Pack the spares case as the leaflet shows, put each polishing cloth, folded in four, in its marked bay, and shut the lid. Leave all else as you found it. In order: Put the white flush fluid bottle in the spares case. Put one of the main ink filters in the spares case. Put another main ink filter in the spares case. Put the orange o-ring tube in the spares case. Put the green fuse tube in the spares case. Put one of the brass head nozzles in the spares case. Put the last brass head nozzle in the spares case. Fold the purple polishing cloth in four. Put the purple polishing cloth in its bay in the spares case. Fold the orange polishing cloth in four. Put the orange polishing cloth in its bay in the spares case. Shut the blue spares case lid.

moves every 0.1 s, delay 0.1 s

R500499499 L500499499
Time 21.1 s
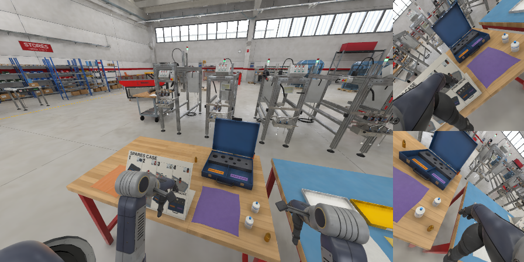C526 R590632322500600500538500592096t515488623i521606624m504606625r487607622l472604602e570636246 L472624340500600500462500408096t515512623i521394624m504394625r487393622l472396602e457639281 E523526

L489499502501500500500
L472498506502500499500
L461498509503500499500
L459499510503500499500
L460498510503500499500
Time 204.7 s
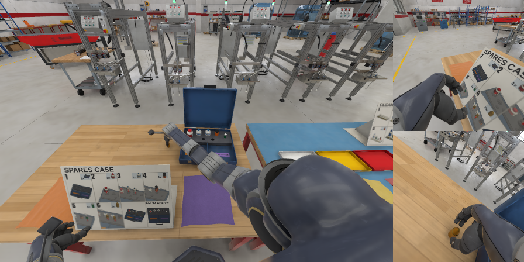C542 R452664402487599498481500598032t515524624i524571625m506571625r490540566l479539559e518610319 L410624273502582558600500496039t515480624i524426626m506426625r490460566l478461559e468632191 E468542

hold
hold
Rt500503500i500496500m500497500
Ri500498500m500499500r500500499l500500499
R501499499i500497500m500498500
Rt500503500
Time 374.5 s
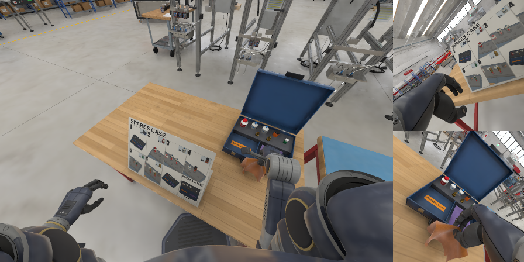C552 R572636313503600505551495586000t516542622i523556624m506554623r490543556l478542551e547628223 L409638280503591542493542410031t515476624i523431625m507430625r490460566l479461559e472628220 E492552

hold
hold
hold
hold
hold
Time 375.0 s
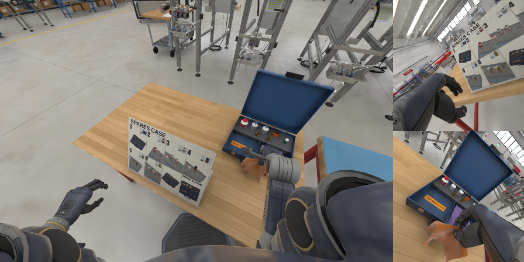C552 R572636313503600505551495586000t516542622i523556624m506554623r490543556l478542551e547628223 L409638280503591542493542410031t515476624i523431625m507430625r490460566l479461559e472628220 E492552

hold
hold
hold
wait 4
R493498503
R487497507
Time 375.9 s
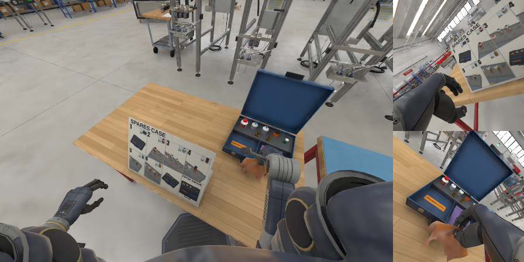C552 R572636313503600505551495586000t516542622i523556624m506554623r490543556l478542551e547628223 L409638280503591542493542410031t515476624i523431625m507430625r490460566l479461559e472628220 E492552

R485498510499500501500
R485499510
R486499510499499500500
R487499509499499500500
R488499508499500501500
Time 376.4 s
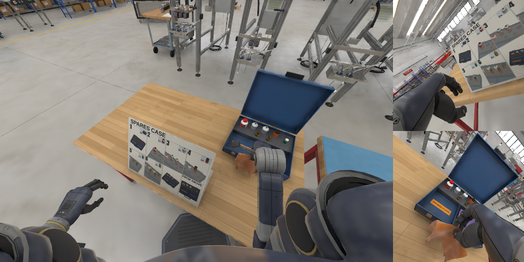C552 R564635318502600503551496586000t516542622i523556624m506554623r490543556l478542551e550631230 L409638280503591542493542410031t515476624i523431625m507430625r490460566l479461559e472628220 E492552

R488499507
R489499508t500510496
R490499508499499501500
R491500508
R492500508
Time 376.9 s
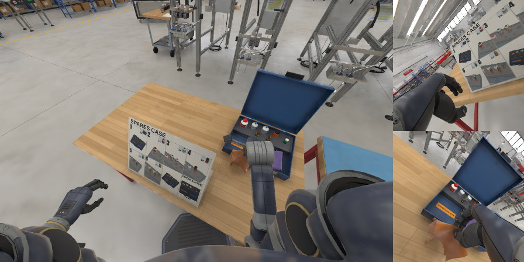C552 R558635323501600501550498586000t516542622i523556624m506554623r490543556l478542551e552632238 L409638280503591542493542410031t515476624i523431625m507430625r490460566l479461559e472628220 E492552

R493500508
R494501508
R495502509
R496504508499500501500
R499504508
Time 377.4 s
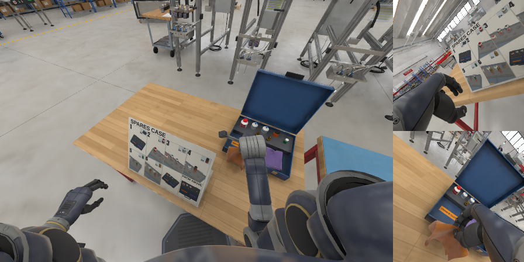C552 R554636328501600501550499586000t516542622i523556624m506554623r490543556l478542551e553633244 L409638280503591542493542410031t515476624i523431625m507430625r490460566l479461559e472628220 E492552

R503504508
R505503508499500501500
R505503508
R506504509499500501500
R507505510498500501500
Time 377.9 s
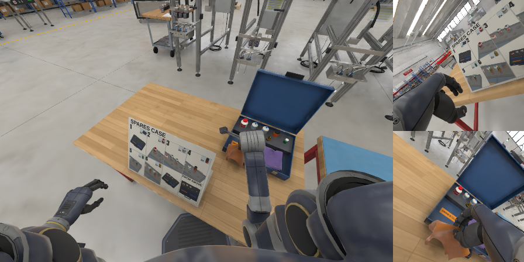C552 R556639333499600499550502586000t516542622i523556624m506554623r490543556l478542551e553633249 L409638280503591542493542410031t515476624i523431625m507430625r490460566l479461559e472628220 E492552

R507506510
R507506509499500501500
R507506509499500501500
R507506509498500501500
R506506509498500501500
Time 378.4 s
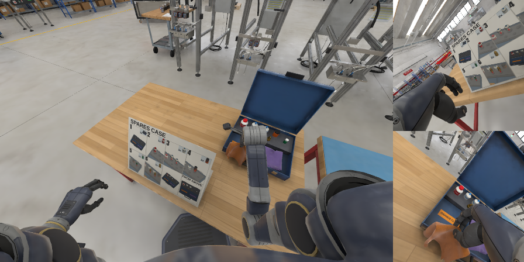C552 R560642339497600495550506586000t516542622i523556624m506554623r490543556l478542551e553633254 L409638280503591542493542410031t515476624i523431625m507430625r490460566l479461559e472628220 E492552

R505506509498500501500
R506507509498501501500
R506509508498500502500
R505511507498500502500
R506512507498500501500
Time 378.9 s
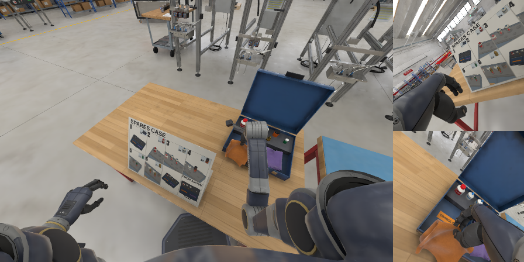C552 R563647344494599490550511586000t516542622i523556624m506554623r490543556l478542551e553633259 L409638280503591542493542410031t515476624i523431625m507430625r490460566l479461559e472628220 E492552

R507512507498500501500
R507510507498500502500
R504505504
hold
hold
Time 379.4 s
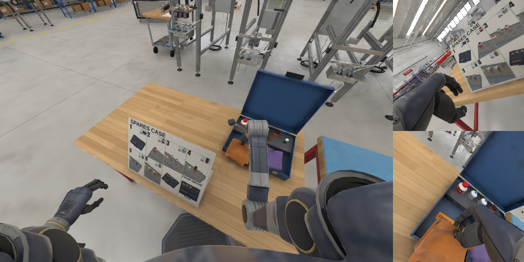C552 R565652347492599487550515585000t516542622i523556624m506554623r490543556l478542551e554632262 L409638280503591542493542410031t515476624i523431625m507430625r490460566l479461559e472628220 E492552

hold
R500500499
hold
R500500499499500500500
R500501500
R501503502
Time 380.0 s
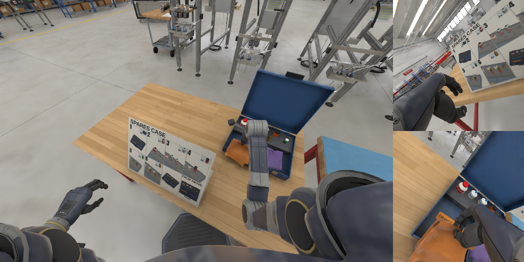C552 R565652347492599486550516585000t516542622i523556624m506554623r490543556l478542551e554632262 L409638280503591542493542410031t515476624i523431625m507430625r490460566l479461559e472628220 E492552

R502504503
R502503503500500500500
R501503503499500500500
R501504503
R502504502
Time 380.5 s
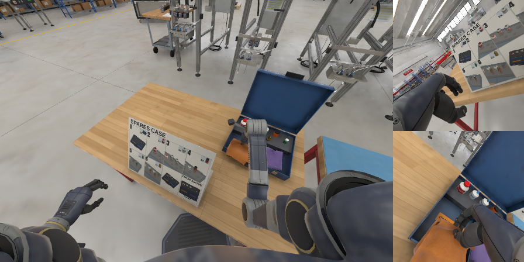C552 R566654349492599485550517585000t516542622i523556624m506554623r490543556l478542551e554632263 L409638280503591542493542410031t515476624i523431625m507430625r490460566l479461559e472628220 E492552

R502503502
R502503502499500501500
R502503503
R502503503
R502502503
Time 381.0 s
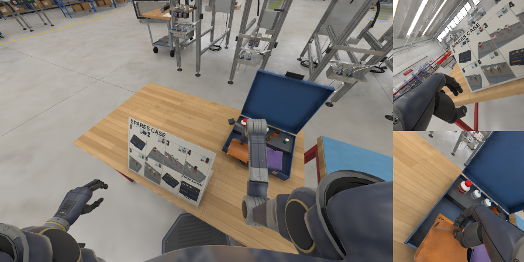C552 R567657351491598484550518585000t516542622i523556624m506554623r490543556l478542551e555632265 L409638280503591542493542410031t515476624i523431625m507430625r490460566l479461559e472628220 E492552

R502502503
R502502503499500500500
R503503503
R503503503
R502503502
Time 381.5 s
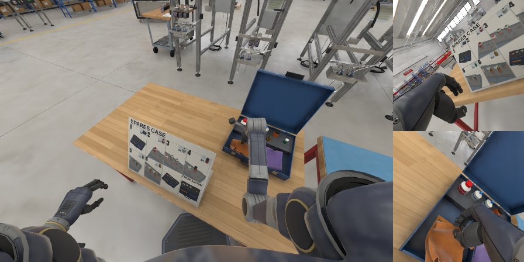C552 R568658353491598483550519585000t516542622i523556624m506554623r490543556l478542551e555631267 L409638280503591542493542410031t515476624i523431625m507430625r490460566l479461559e472628220 E492552

R502503502
R502503503
R503503503
R503503503
R502503503
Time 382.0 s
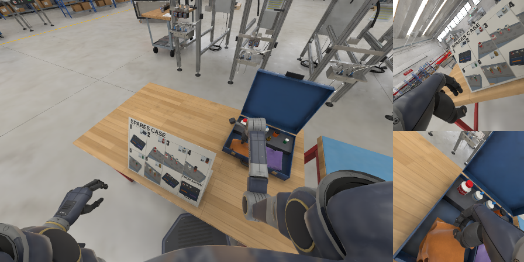C552 R569660355491598483550519585000t516542622i523556624m506554623r490543556l478542551e555631268 L409638280503591542493542410031t515476624i523431625m507430625r490460566l479461559e472628220 E492552

R502503503
R502502503
R502502503
R502503504
R503502504
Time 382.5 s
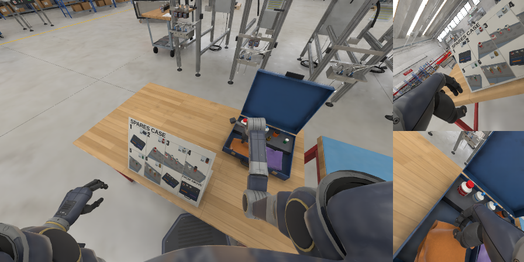C552 R571662357491598483550519585000t516542622i523556624m506554623r490543556l478542551e556631269 L409638280503591542493542410031t515476624i523431625m507430625r490460566l479461559e472628220 E492552

R503501504501500500500
R502501504
R502501504501500499500
R503501504501500499500
R503501504502500499500
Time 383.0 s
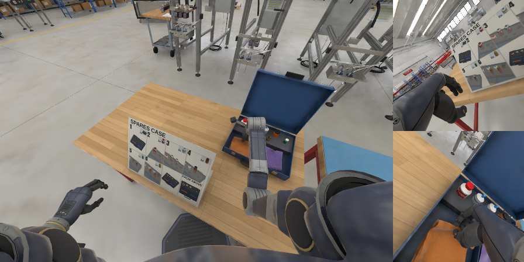C552 R572663360492598484550518585000t516542622i523556624m506554623r490543556l478542551e556630271 L409638280503591542493542410031t515476624i523431625m507430625r490460566l479461559e472628220 E492552

R503501504
R503501502
R502500501501500499500
R501499500
hold
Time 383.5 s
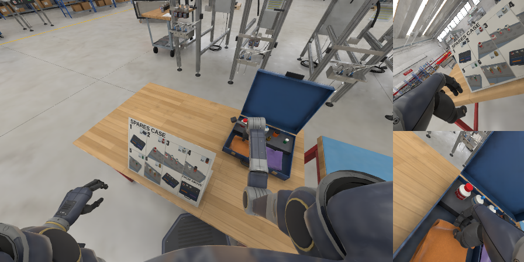C552 R573664362493599486550516585000t516542622i523556624m506554623r490543556l478542551e556630272 L409638280503591542493542410031t515476624i523431625m507430625r490460566l479461559e472628220 E492552

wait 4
R499500499
hold
hold
hold
R499500498502500500500t500507498i499495499m500498499r500500501l500500501
R499501497505500498500t499500500i500499500m500501500r500497503l501498503
R499500496508500496500t499489502i501507501m501509502r500496506l501497505
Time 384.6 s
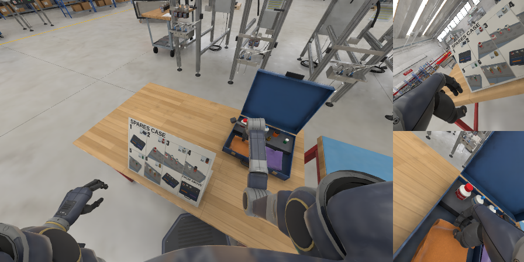C552 R573664362494599488550513586000t516542622i523557625m506555624r490543557l478541552e556630271 L409638280503591542493542410031t515476624i523431625m507430625r490460566l479461559e472628220 E492552

R499499496512500494500t499487502i501508501m501510502r500499505l500499504
R500498496514500492500t499488502i500508501r500500504l500500503
R501497497514500492500t500494501i500503500m500503500r500500502l500500502
R502496499512500493500t500498500r500500502
R502497500510500494500r500500502l500500502
